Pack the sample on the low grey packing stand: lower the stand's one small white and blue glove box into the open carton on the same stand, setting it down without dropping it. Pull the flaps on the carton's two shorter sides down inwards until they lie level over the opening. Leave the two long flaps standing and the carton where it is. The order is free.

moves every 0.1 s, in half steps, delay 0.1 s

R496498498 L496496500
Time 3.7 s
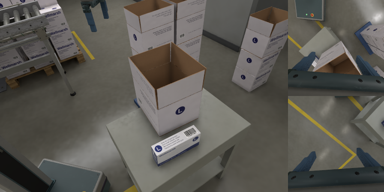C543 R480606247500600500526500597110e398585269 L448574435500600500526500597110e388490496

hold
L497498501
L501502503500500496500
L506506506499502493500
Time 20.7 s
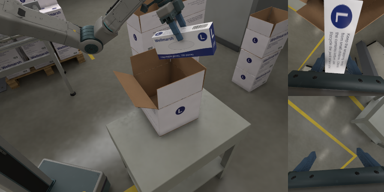C543 R480619247500600500526500597110e398597269 L526586416542588478547500588052e431590436

L421576575513530518500
L437592550515530522500
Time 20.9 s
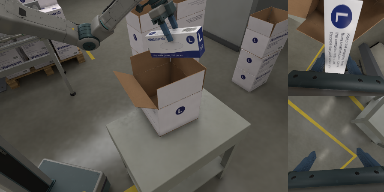C543 R480619247500600500526500597110e398597269 L519591424537590476555500584052e425591447

L461604517518526526500
L481602494517522523500
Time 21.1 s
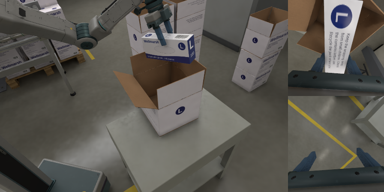C543 R480618248500600500526500597110e398597269 L514599428529593477562500579052e421593451

L491586484517516518500
L495564484513512514500
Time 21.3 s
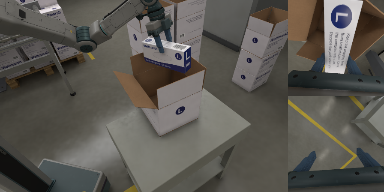C543 R480619247500600500526500597110e398597269 L513608428521596481567500575052e421595449

L494534490
hold
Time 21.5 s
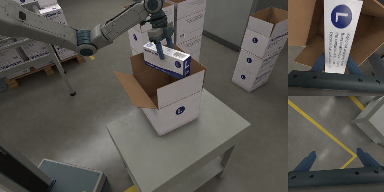C543 R480619247500600500526500597110e398597269 L513614426517597484569500572052e421597445

hold
L496496500
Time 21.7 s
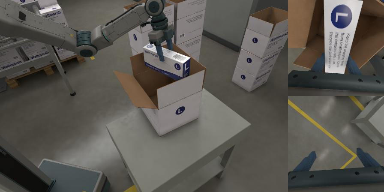C543 R480619247500600500526500597110e398597269 L513615426516597484570500572052e421598444

hold
hold
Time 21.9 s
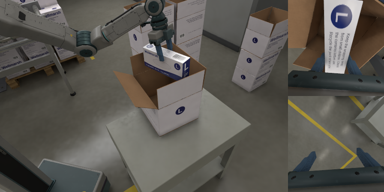C543 R480619247500600500526500597110e398597269 L513615426516597484570500572052e421598443

hold
L496492498
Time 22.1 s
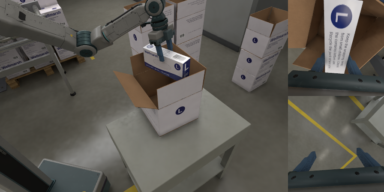C543 R480619247500600500526500597110e398597269 L513615426516597484570500572052e421598443

L496492495
hold
hold
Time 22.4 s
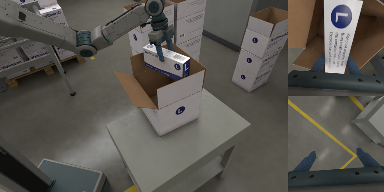C543 R480619247500600500526500597110e398597269 L513615426516597484570500572052e421598443

R496498498 L497494496
hold
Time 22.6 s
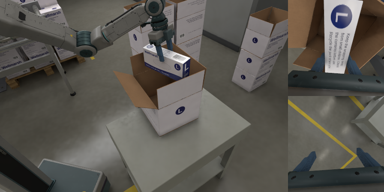C543 R480619247500600500526500597110e398597269 L513615426516597484570500572052e421598443

hold
hold
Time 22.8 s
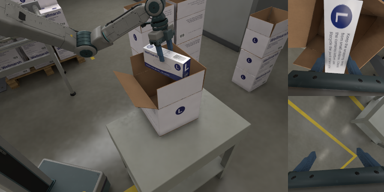C543 R480619247500600500526500597110e398597269 L513615426516597484569500572052e421598443

L497520501502500501500
L499548502
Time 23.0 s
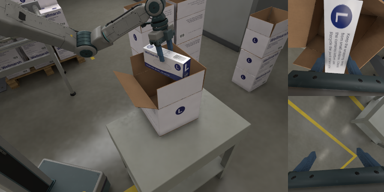C543 R480619247500600500526500597110e398597269 L513615426516597484569500572052e421598443

L499588502
L499610502
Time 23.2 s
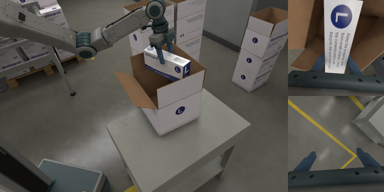C543 R480619247500600500526500597110e398597269 L513620426515598484570500572052e421599442

L497626501
L496628500501500498500
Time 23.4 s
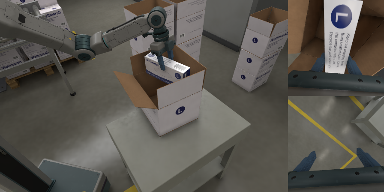C543 R480619247500600500526500597110e398597269 L514630426515598485570500572052e419601442

L494630499
L494630499
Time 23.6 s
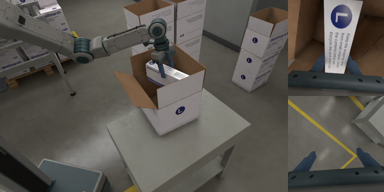C543 R480619247500600500526500597110e398597269 L514641426516598485570500572052e416604440

L494632499
L496630498
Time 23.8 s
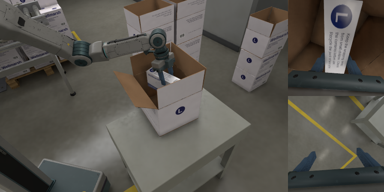C543 R480619247500600500526500597110e398597269 L514652426516598485570500572052e414607439

L496626500
L496620498
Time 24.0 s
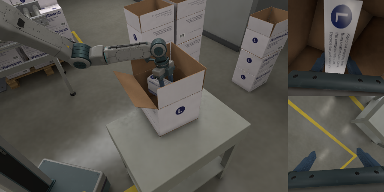C543 R480619247500600500526500597110e398597269 L514663426516598485570500572052e414608436

L494598499
L495576497
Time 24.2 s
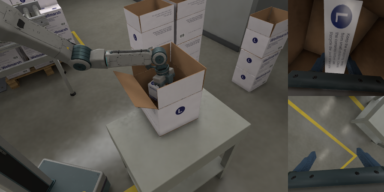C543 R480619247500600500526500597110e398597269 L514674426516598485570500572052e414609434

L496548500
L496530498
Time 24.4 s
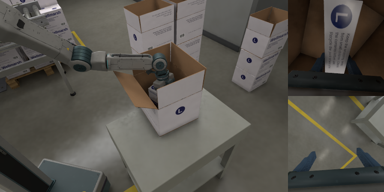C543 R480619247500600500526500597110e398597269 L513681426516598485570500572052e415609431

L496514498
hold
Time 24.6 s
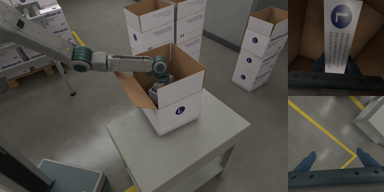C543 R480619247500600500526500597110e398597269 L513683426516598485569500572052e416609430

hold
hold
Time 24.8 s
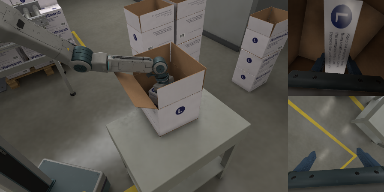C543 R480619247500600500526500597110e398597269 L513684426516598485570500572052e416609430

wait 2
L498498499
L498502499
L498508499
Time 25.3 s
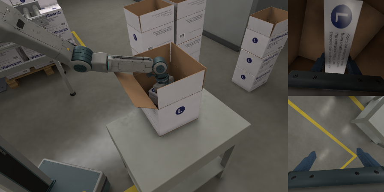C543 R480619247500600500526500597110e398597269 L513684426516598485570500572052e416609430

L496494498
hold
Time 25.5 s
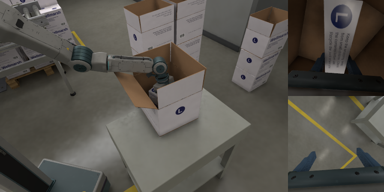C543 R479618247500600500526500597110e398597269 L513684426516598485570500572052e416608430

hold
hold
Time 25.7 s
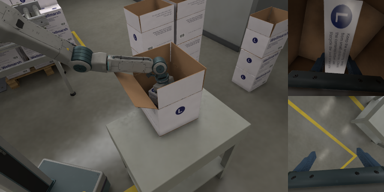C543 R480619247500600500526500597110e398597269 L513684426516598485569500572052e416609430

hold
hold
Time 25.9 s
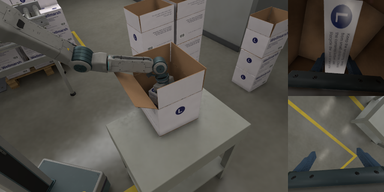C543 R480619247500600500526500597110e398597269 L513684426516598485569500572052e416609430

L497496501500500500524
hold
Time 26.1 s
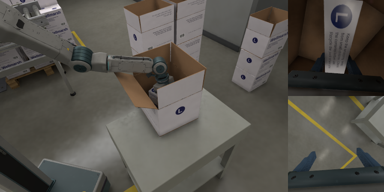C543 R480619247500600500526500597110e398597269 L513684426516598485569500572052e416609430

hold
hold
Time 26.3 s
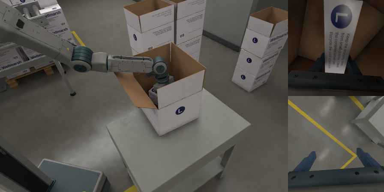C543 R480619247500600500526500597110e398597269 L513684426516598485569500572052e416609430

hold
hold
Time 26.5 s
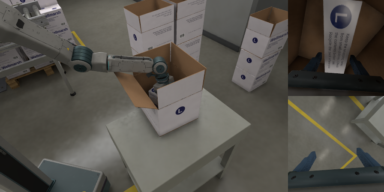C543 R480619247500600500526500597110e398597269 L513684426516598485569500572076e416609430

L496494498
L496470498
L497442496500500500489
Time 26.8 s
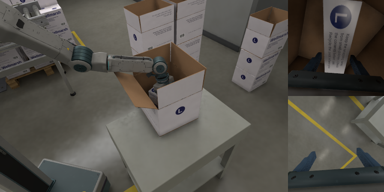C543 R480619247500600500526500597110e398597269 L513684426516598485569500572076e416609430

L504406493495498497500
L511382488490496490469
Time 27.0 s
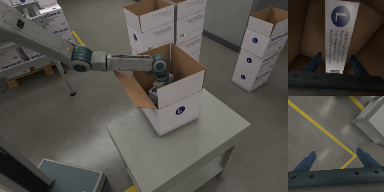C543 R480619247500600500526500597110e398597269 L513679426516598485569500572076e415609431

L520366479483494482500
L527360471477494476473
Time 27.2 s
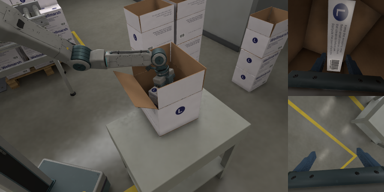C543 R480619247500600500526500597110e398597269 L515670425519596482568500573045e414609433

L533358464472492471500
L536358463472492469487
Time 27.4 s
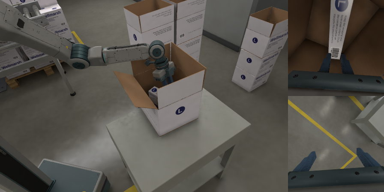C543 R480619247500600500526500597110e398597269 L517658423526594476567500574026e412609437

L535362456474494472500
L534364450477498476496
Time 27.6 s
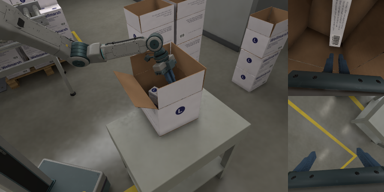C543 R480619247500600500526500597110e398597269 L520647420535589470565500576013e411609441

L531370439484502482500
L526376430490506490500
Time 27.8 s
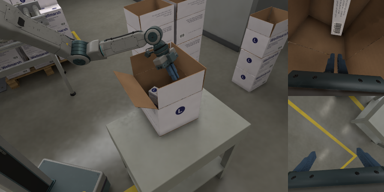C543 R480619247500600500526500597110e398597269 L523636416541584465565500576008e411607442

L521386416
L514398407
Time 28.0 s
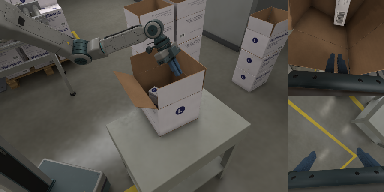C543 R480619247500600500526500597110e398597269 L526626410543582462566500575008e414606441

L499436397500490500500
L486476397502478501503
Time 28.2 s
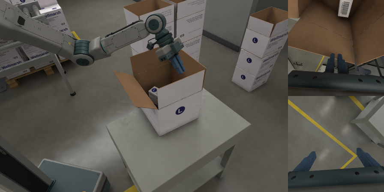C543 R480619247500600500526500597110e398597269 L527618403543582461566501575008e418605436

L491522408502474501503
L506548430500480500503
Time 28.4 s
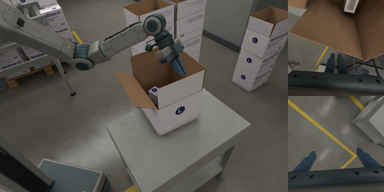C543 R480619247500600500526500597110e398597269 L526617394545582465561500579008e419606429

L520558454500490500503
L524552472500496500503
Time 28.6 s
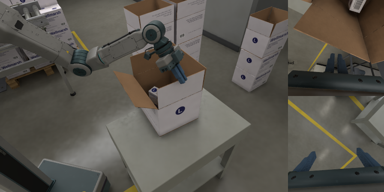C543 R480619247500600500526500597110e398597269 L527622388547582467557500582008e418609423

L518532484500500500496
L508514493
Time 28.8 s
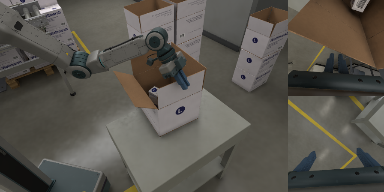C543 R480619247500600500526500597110e398597269 L529626386547582468556501583004e418609419

hold
hold
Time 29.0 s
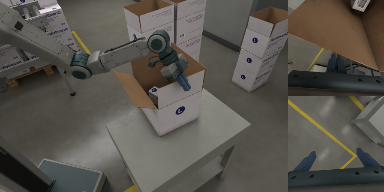C543 R480619247500600500526500597110e398597269 L530628386547582468556501583003e419609418

hold
hold
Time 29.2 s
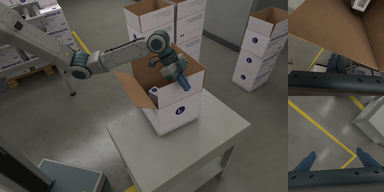C543 R480619247500600500526500597110e398597269 L530627386547582468556501583003e419609418

hold
hold
hold
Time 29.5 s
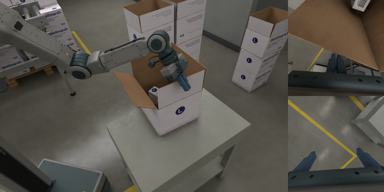C543 R480619247500600500526500597110e398597269 L530627386547582468556501583003e419609418

hold
hold
L497498501
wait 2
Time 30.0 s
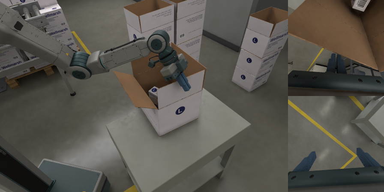C543 R480619247500600500526500597110e398597269 L530627386547582468556501583003e419609418

L488498523501498498500
L477498547
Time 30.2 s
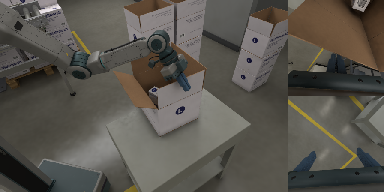C543 R480619247500600500526500597110e398597269 L530628386547582468556501583003e419609418

L463500578
L453504595
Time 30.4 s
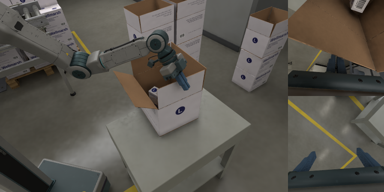C543 R480619247500600500526500597110e398597269 L529628388547582468556500583003e417610420

L449518602502500501500
L450536600
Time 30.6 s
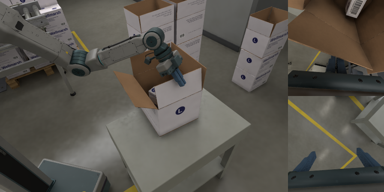C543 R480619247500600500526500597110e398597269 L526628396548582469555500583003e414611427

L457558588503500504500
L463576576
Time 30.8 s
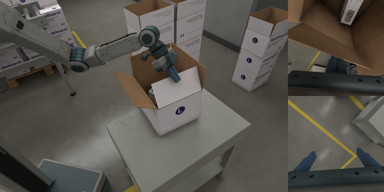C543 R480619247500600500526500597110e398597269 L521631404547582469555500583003e410612436

L472582555
L479580539502500501500
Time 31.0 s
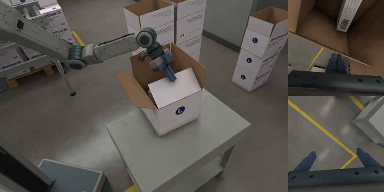C543 R480619247500600500526500597110e398597269 L518636411547583469555500583003e406612441

L486562522
L492542511502500501500
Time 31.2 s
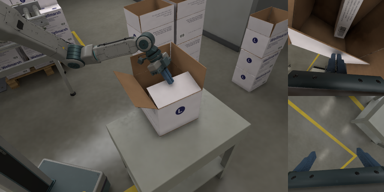C543 R480619247500600500526500597110e398597269 L517644415546583469555500583003e402613444

hold
L496506498
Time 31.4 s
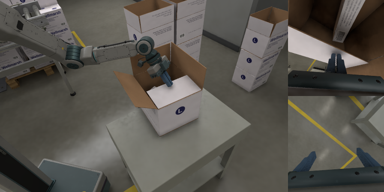C543 R480619247500600500526500597110e398597269 L516648416546584470555500583003e401614444

hold
hold
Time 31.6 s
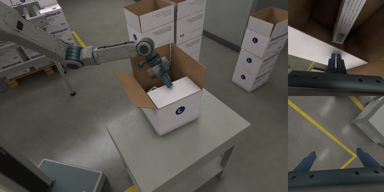C543 R480619247500600500526500597110e398597269 L516649416546584470555500583003e401614444

L498496499
hold
L494484506500498500500
